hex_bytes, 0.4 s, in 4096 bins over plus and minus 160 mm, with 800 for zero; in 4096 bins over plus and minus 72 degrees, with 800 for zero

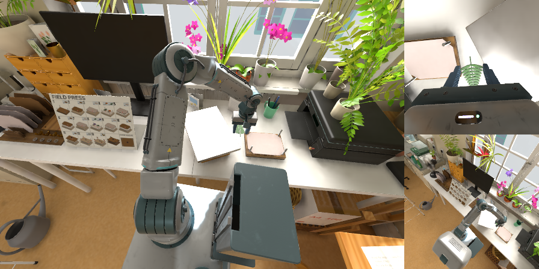R 199 641 511, 0 100 0, -99 0 10, 53. Base. Head -80 53. Camera 774, 0 80 61, 100 0 0

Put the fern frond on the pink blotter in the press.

88335C96E800800800929800800800800800
